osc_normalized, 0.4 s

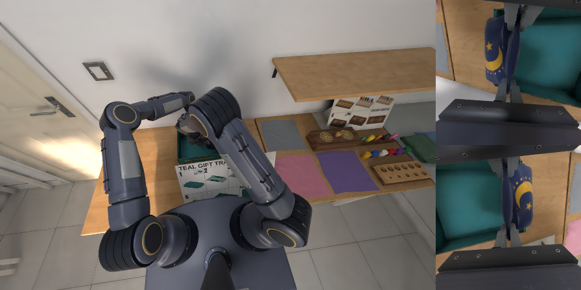R 486 -8 123, 14 -34 -93, -1 -94 34, 7. L 599 -12 125, -2 -34 -94, 1 94 -34, 7. Base. Head -8 58. Camera 43 -9 808, 52 -7 -85, -14 -99 0

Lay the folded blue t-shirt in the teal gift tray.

[-0.031, 0.125, -0.157, 0.000, 0.000, 0.000, 0.92, -0.004, 0.151, -0.172, 0.000, 0.000, 0.000, 0.92, 0.000, 0.000, 0.000, 0.000, 0.000]
